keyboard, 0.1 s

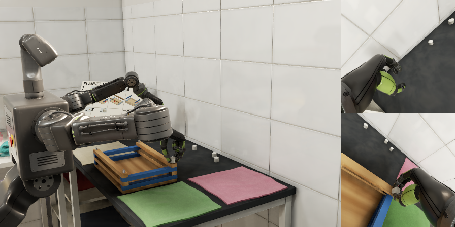R -8 458 1341, 0 100 0, 87 0 49, 10, tips 14 34 124, 24 60 125, 6 58 125, -10 43 55, -22 42 51. L -87 421 1835, 0 100 0, -93 0 -36, 32, tips 15 -23 124, 23 -70 125, 6 -70 125, -10 -40 66, -21 -39 60. Base. Camera 549, -1 21 98, 100 3 0

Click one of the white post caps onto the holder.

R> f1 x10
